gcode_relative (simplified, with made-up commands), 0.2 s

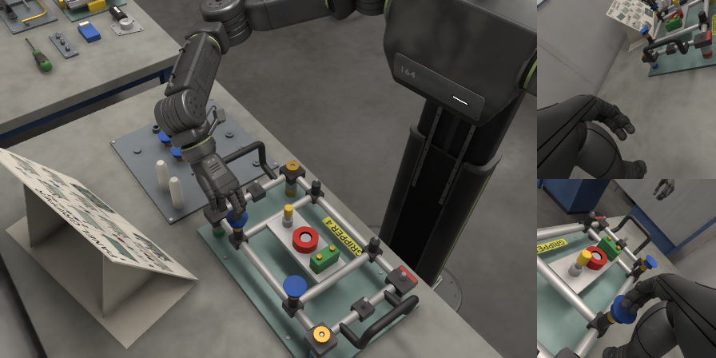R 514 -165 164, 0 2 -100, 6 100 2, 48, tips 12 9 104, 20 69 105, 5 69 104, -9 34 56, -18 33 50. L 433 508 235, 0 0 -100, -64 77 0, 32, tips 12 -17 104, 20 -61 106, 5 -62 105, -8 -34 55, -18 -33 50. Base. Camera 891 315 943, -47 -46 -76, -71 70 1

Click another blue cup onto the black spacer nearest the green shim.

T1 G91 G1 X-0.2 Y0.2 Z1.7 A0.0 B0.0 C0.0 S50.0
T1 M100 (middle) -1.0 0.0 0.5
